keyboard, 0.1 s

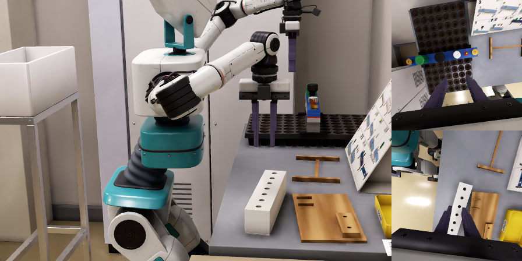R 170 442 1552, 0 100 0, 99 0 -14, 30. L 335 344 2168, 1 100 0, -15 0 -99, 56. Base. Camera 615, -1 25 97, 100 3 0

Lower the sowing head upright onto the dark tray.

-
